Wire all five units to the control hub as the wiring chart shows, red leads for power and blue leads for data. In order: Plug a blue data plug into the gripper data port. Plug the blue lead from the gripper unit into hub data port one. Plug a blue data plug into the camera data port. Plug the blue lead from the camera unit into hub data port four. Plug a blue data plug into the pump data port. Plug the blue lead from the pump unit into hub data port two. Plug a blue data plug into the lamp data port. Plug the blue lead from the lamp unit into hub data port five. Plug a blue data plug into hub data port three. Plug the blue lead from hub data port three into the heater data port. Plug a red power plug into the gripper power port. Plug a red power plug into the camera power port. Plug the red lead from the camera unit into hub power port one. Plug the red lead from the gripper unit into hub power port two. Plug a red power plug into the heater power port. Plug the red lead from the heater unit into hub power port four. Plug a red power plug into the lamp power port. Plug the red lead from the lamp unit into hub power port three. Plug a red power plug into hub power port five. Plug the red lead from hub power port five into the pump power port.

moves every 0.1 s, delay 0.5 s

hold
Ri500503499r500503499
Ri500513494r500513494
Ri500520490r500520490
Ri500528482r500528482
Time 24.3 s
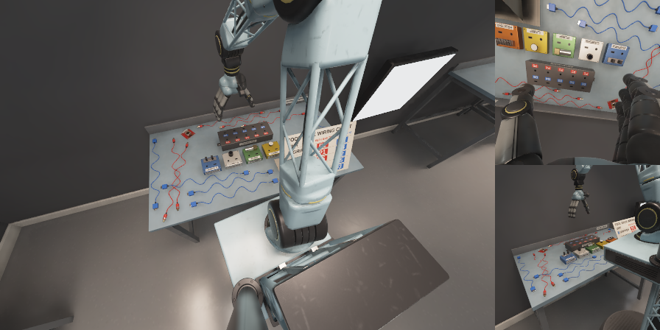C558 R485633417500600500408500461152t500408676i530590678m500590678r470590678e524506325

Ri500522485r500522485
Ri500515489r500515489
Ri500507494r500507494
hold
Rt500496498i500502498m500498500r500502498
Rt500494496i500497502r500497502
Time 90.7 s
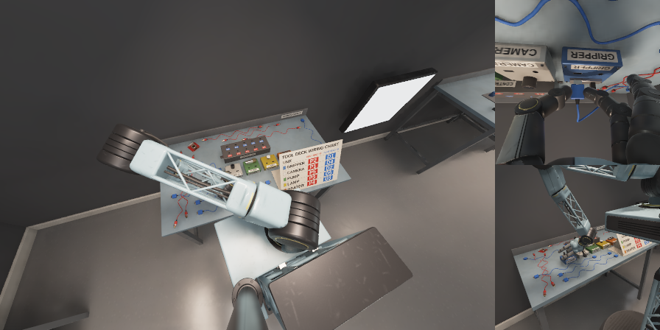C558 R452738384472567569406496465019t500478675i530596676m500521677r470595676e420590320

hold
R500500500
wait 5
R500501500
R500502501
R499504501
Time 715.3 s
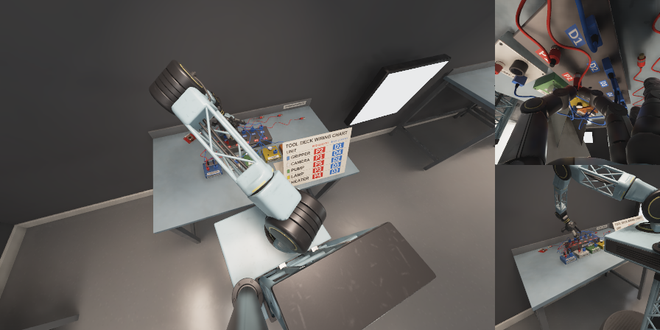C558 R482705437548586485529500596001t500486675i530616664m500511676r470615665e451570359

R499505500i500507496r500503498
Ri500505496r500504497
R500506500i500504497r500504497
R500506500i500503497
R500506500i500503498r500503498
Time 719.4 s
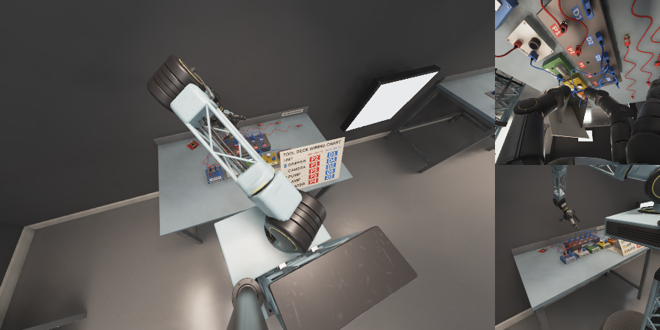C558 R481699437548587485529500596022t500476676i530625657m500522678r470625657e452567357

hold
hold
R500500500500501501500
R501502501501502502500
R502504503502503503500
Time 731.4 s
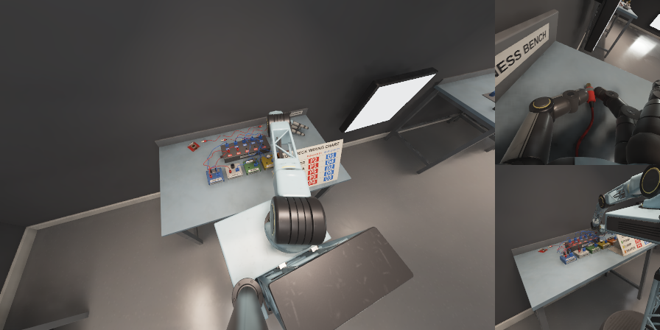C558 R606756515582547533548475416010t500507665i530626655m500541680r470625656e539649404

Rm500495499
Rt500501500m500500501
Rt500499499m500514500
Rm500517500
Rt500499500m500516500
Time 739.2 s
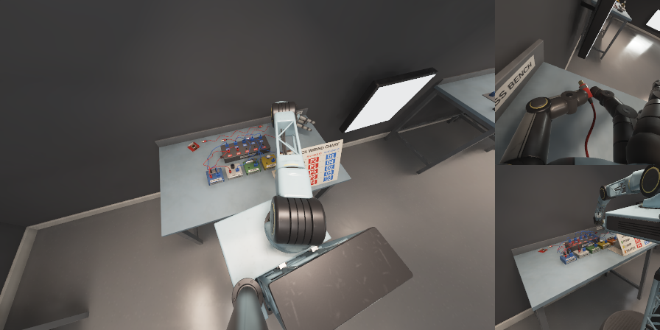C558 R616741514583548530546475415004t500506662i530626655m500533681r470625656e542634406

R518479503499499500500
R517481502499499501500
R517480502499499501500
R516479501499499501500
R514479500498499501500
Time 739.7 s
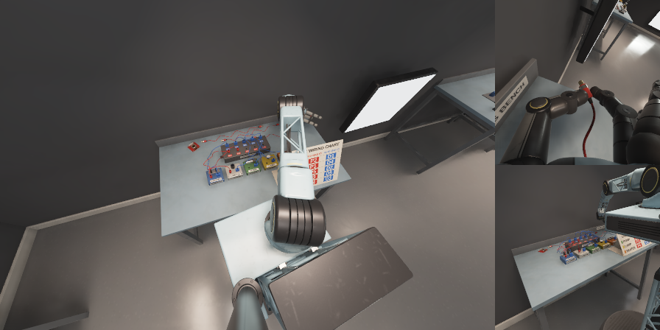C558 R626730516581549530547474416004t500506662i530626655m500533681r470625656e549625406

R513477499498499501500
R512477498498499501500e505479497
R511476498498499501500
R511476498498499501500
R512475498498499502500
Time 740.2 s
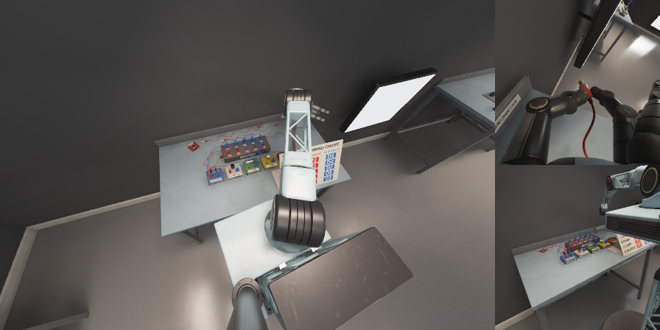C558 R634720517580551531549473417004t500506661i530626655m500533681r470625656e555617405

R512477497498499502500
R510476498
R509478498499499501500
R509480498498499501500
R509483499498499501500
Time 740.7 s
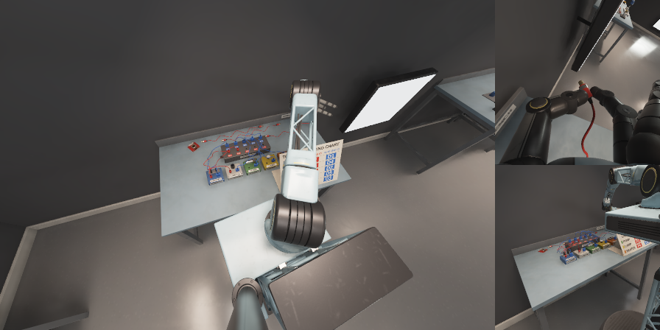C558 R641707516579554531551471419004t500506661i530626655m500533681r470625656e559606403

R506488499499499501500
R503493499
hold
hold
hold
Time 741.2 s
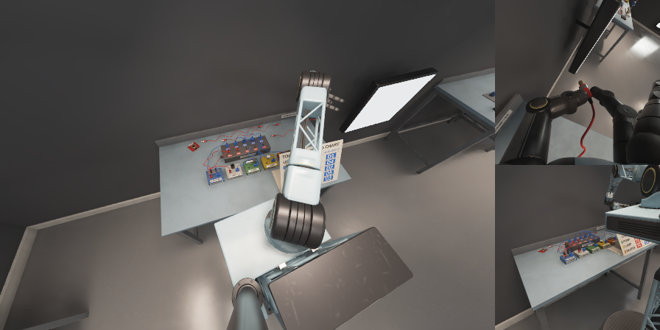C558 R646696515577556531553470421004t500506661i530626655m500533681r470625656e564596400

hold
hold
hold
R496500497498498499500
R492501493495497499500
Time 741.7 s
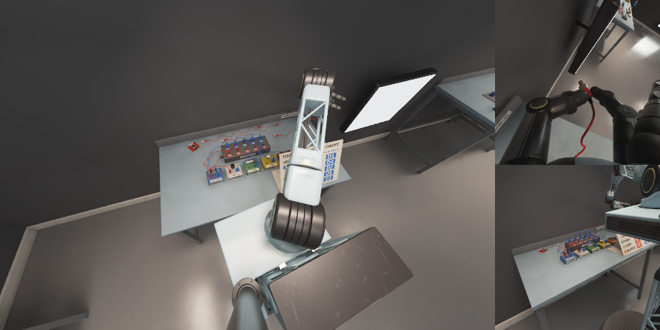C558 R647693515576557531554470422004t500506661i530626655m500533681r470625656e566593399

R488501489493495499500
R485501486491493499500
R483501483489492498500
R482502482488492498500
R481503482488492498500
R480503482489492498500e488483496
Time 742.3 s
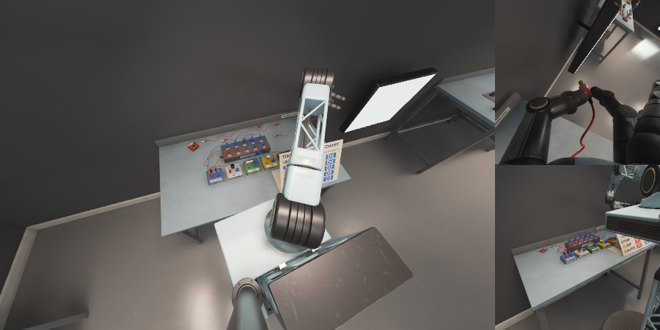C558 R646694514576557531556467423004t500506661i530626655m500533681r470625656e564591399

R480502482488492498500
R480502482488492498500
R482503482488492498500
R482503482488492498500
R481503482488492498500
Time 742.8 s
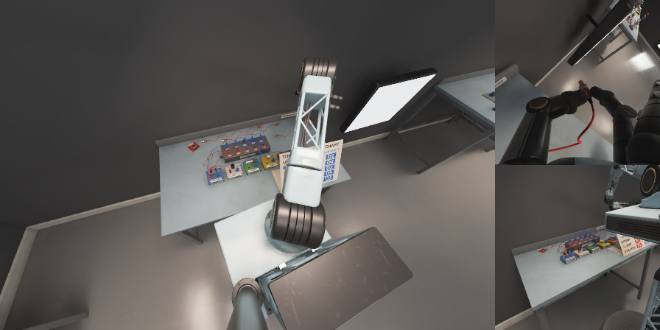C558 R637695505574560530564451441004t500506661i530626655m500533681r470625656e561581397

R481502482488492498500
R482502482488492498500
R482503482488492498500
R481502483488492498500
R480503483488492498500
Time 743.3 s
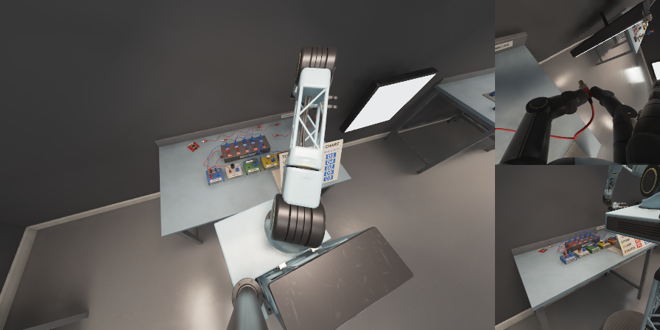C558 R626696495572563529570438464004t500506661i530626655m500533681r470625656e556572394

R481503482489492498500
R483503481489492498500
R483504480489493498500
R483506480489493498500
R483507480490493498500
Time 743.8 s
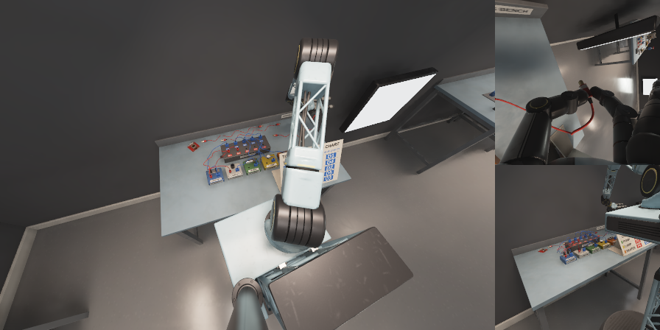C558 R616697486570566526570430489004t500506661i530626655m500533681r470625656e553565392

R482507479491494498500
R482509477491494498500
R483510477491494498500
R484510477491495498500
R484509477491495499500
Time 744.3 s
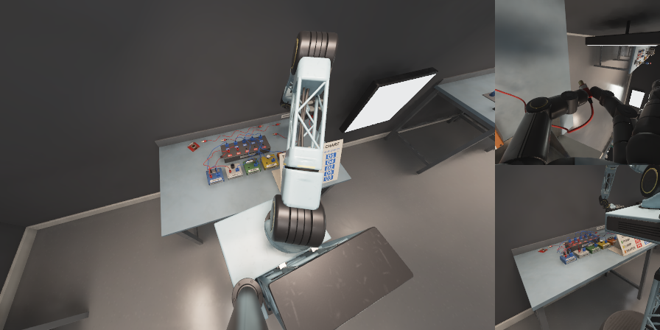C558 R607700477569568523568427512004t500506661i530626655m500533681r470625656e549561390

R483509477491494499500
R484509477492494498500e488498500
R484510477492494498500
R483510478491494499500
R484509478491495499500
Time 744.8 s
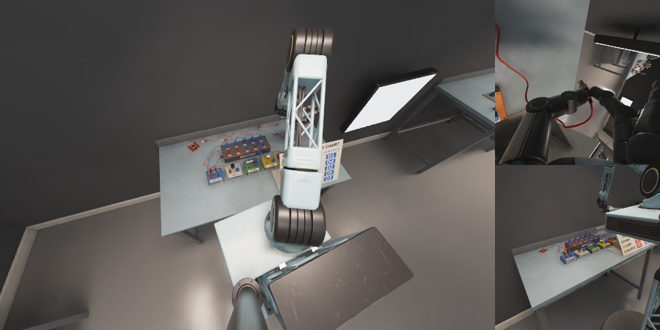C558 R597705464569569520562429533004t500506661i530626655m500533681r470625656e545558389

R484509477491495498500
R483509477491494498500
R483509477491494498500
R485509477491494498500
R484510477492494499500
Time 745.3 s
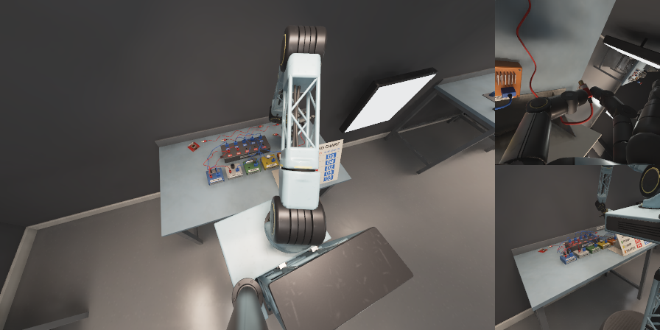C558 R589709453569570518555433549004t500506661i530626655m500533681r470625656e540557388

R483511477492494499500
R484511477492495498500
R485512479492495498500
R485515481493496499500
R487518483494497499500
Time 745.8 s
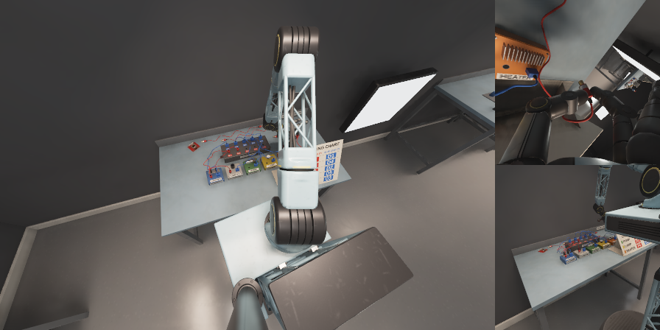C558 R580715439570570514546441567004t500506661i530626655m500533681r470625656e535558389

R488520484495497499500
R489523486
R490524488498499500500
R492524490498499500500
R493522491498498500500
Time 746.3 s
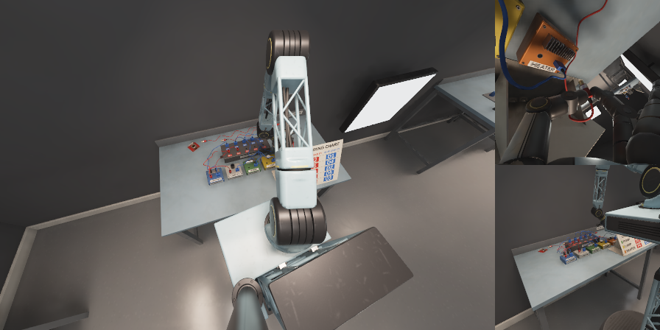C558 R571721428570570511537450579004t500506661i530626655m500533681r470625656e529561391

R494518492
R495512495499499500500
R497506497
R499502499
hold
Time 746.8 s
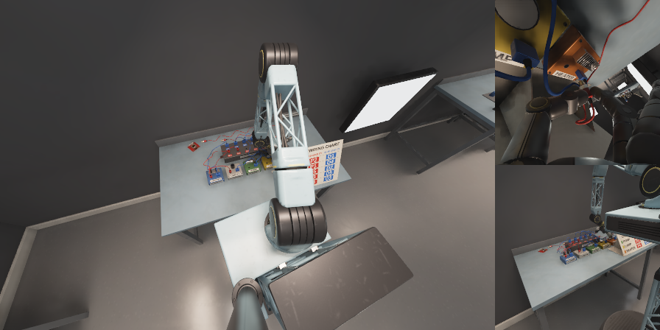C558 R566732421571570510534454582004t500506661i530626655m500533681r470625656e524571395

hold
hold
R500501501
R500502501
R500504501
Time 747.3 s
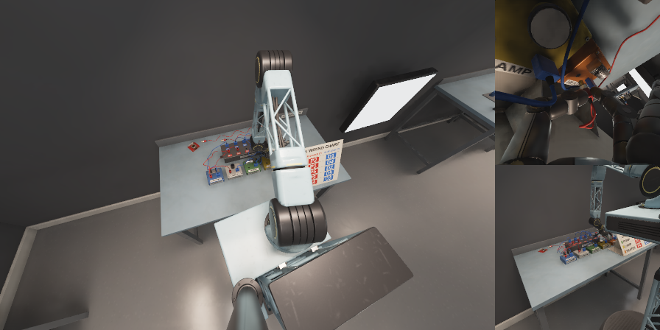C558 R563739418571570510532456584004t500506661i530626655m500533681r470625656e522576397

R500505501500500501500
R500505501
R501504500
R500503500
R500502500
hold
R500501500
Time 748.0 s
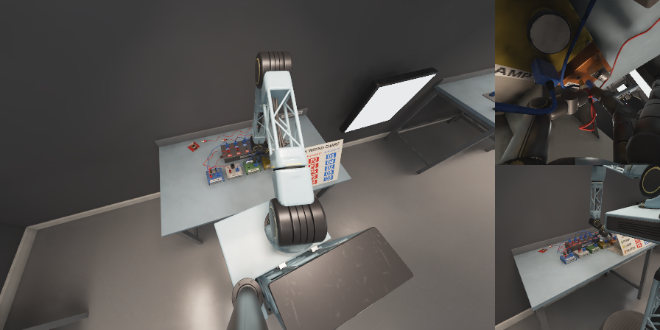C558 R563741419570570510532456584004t500506661i530626655m500533681r470625656e522577398

R500502500
hold
R500501500
R500501500
hold
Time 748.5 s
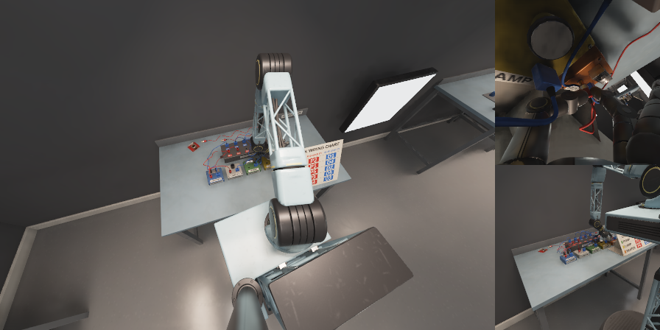C558 R563742419570571510532456584004t500506661i530626655m500533681r470625656e522579398

R500501500
hold
R500502500
hold
R500500500
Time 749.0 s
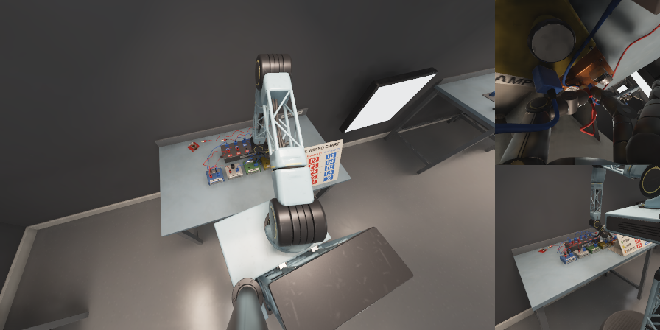C558 R563743419570571510532456584004t500506661i530626655m500533681r470625656e522579399

hold
hold
hold
hold
hold
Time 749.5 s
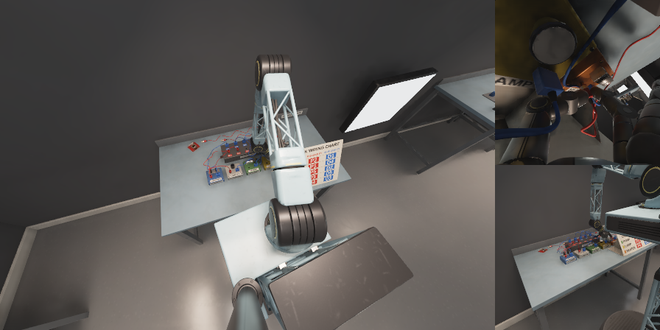C558 R563744419570571510532456584004t500507661i530626655m500534681r470625656e522580399

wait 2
R500501499
hold
R500502500
R500502500499500500500
R500502500
hold
R500503500
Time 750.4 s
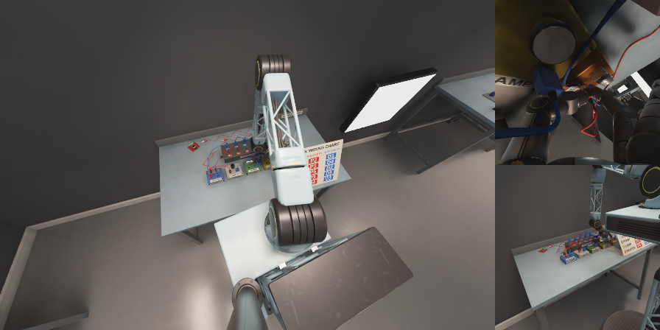C558 R563744419570571510532456584004t500507661i530626655m500534681r470625656e522580399

hold
hold
R501501499
hold
hold
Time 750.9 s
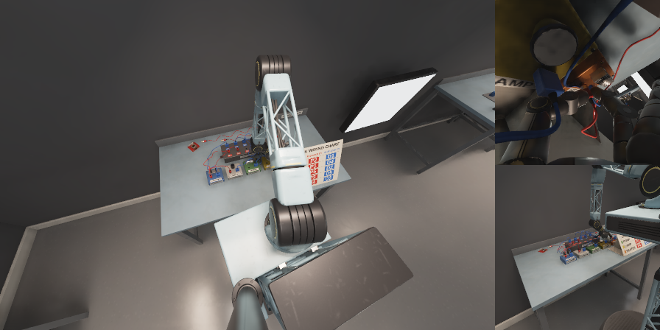C558 R563744419570571509532457584004t500507661i530626655m500534681r470625656e522580399

hold
Rt500500499m500501500
Rt500501500m500514500
Rt500500501m500515501
Rt500500501m500516500
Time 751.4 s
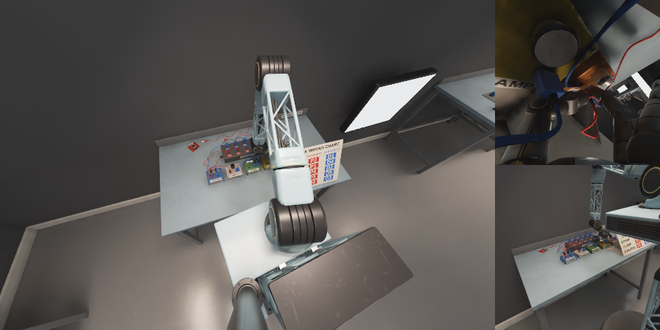C558 R563744419570571509532457584004t500507660i530626655m500534681r470625656e522581399

Rm500506500
Rm500500499
Rm500496500
hold
hold
hold
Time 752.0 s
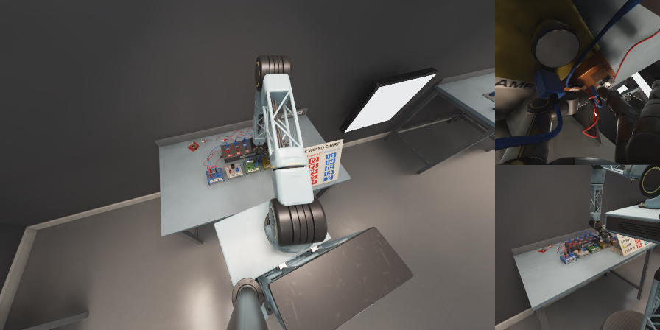C558 R563745419570571509532457584019t500507661i530626655m500550682r470625656e522581399

hold
R499499499
R498498498
R497496499
R498493500m500501498
R498490500
R499488500m500501497
R500487500m500501498
R501488500m500501499
R501492501
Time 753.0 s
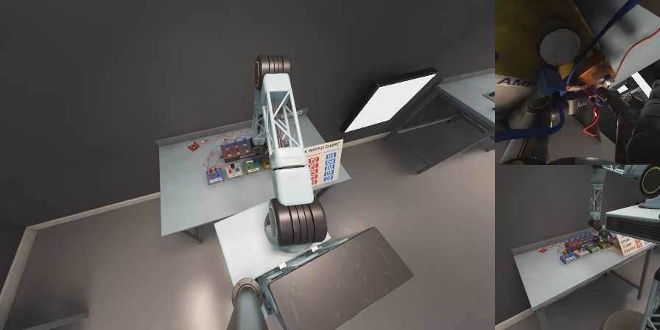C558 R563744418570571509532457584016t500507661i530626655m500547681r470625656e522580399

hold
hold
hold
hold
R501498502497502503500t500470515i500498502m500496500r500499500
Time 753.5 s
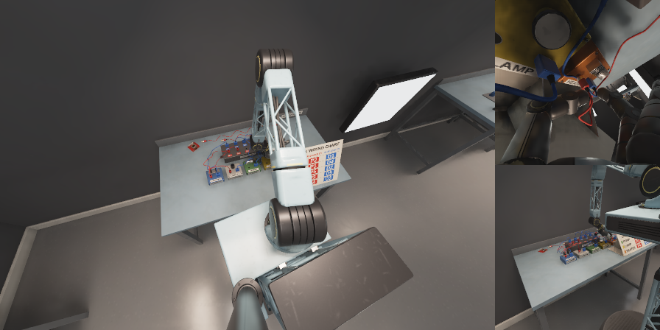C558 R562738418570571509532457584017t500507661i530626655m500548678r470625656e522574397

R502496504494504506500m500493500
R504495506493506508500m500490500
R505495506493506508500m500489500
R505496506493506508500m500488500
R505497505493506508500m500488500
R506497506493506508500m500488500
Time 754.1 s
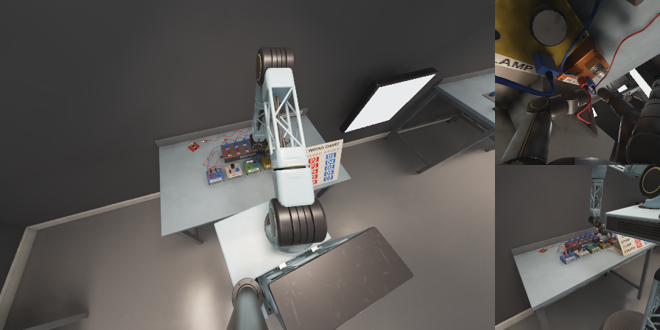C558 R563737419569572507534459585021t500504664i530626655m500548678r470625657e524573396

R506498506492505508500m500492500
R506498506492505508500t500506498i500499501m500490497r500504496
R505498506493506508500t500499500i500500499m500498500r500505495
R504498504493506508500t500499500m500497500
R502499503493505508500t500505498i500499501m500491497r500504496
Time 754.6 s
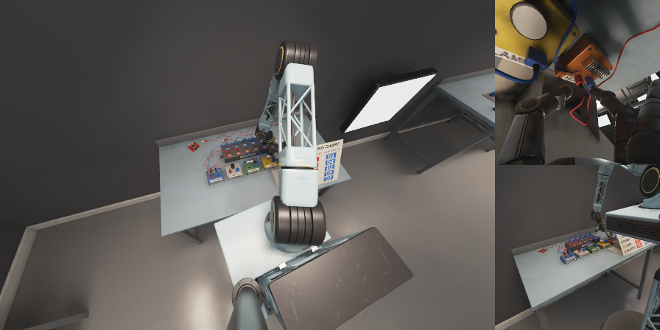C558 R564735421560580492546473585032t500478676i530625657m500534678r470619662e541569395

R501500502496503505500t500498500i500503497m500499500r500506495
R500500500t500498501i500503497m500500501
Ri500504496m500504502
Rt500498501i500505496r500503497
Ri500503497
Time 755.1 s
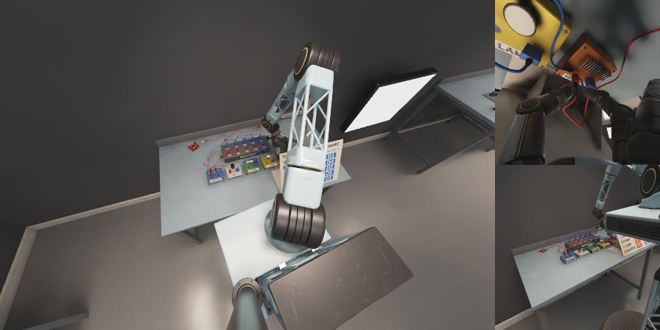C558 R567734424545586474558494581020t500479675i530622659m500522678r470619662e558572394

Ri500504496r500501499
Ri500501499r500503497
hold
Rt500498500m500502500
R500500502t500494500m500505500
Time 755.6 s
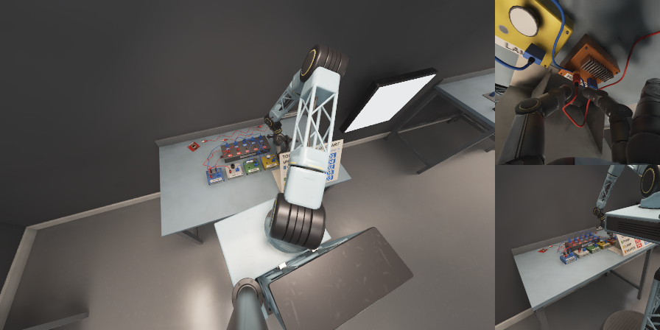C558 R567734424540587470560500580019t500478676i530621660m500520678r470624658e563573393

R499500505501501499500t500491500m500508500
R499500508503501498500t500489500m500510500
R498500510504500497500t500488500m500511500
R497499511504499496500t500488500m500512500
R497499512504500496500t500488500m500512500
R498499513505500497500t500488500m500512500
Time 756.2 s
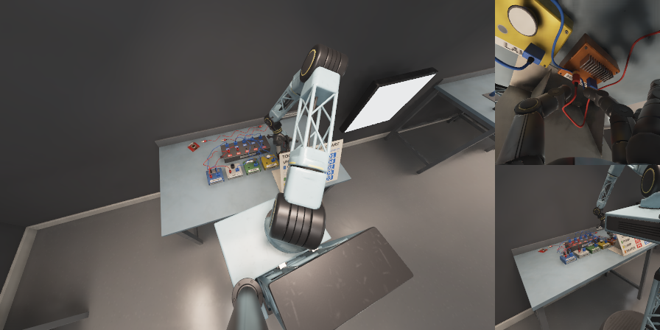C558 R567734424540587470560500580023t500476676i530625657m500522678r470622659e563573393

R498499513505500497500t500487500m500512500
R497499513505500496500t500487500m500512500
R497501512504500496500t500489500m500510500
R498503509503499498500m500507500
R500506504502499499500
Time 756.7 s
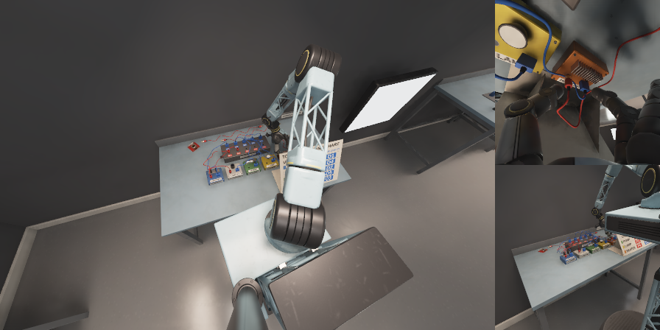C558 R566733430545586475560491579055t500460676i530625657m500538678r470622659e558573395

R501506501
R500506500
hold
R500501500
hold
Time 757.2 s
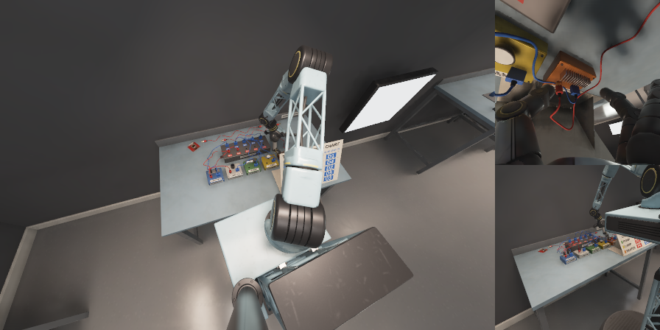C558 R565734436549585482560482578086t500444676i530625657m500554678r470622659e553575396

hold
R500501500
R500504500
R500506500e495504502
R499506500
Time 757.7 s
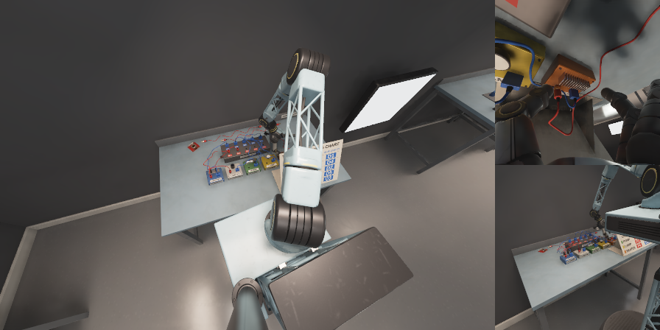C558 R565736437550585483559481578089t500443676i530625657m500555678r470622659e552576397

R499505499
R501505499
R502504498
R501503497
R501501495
R501500495
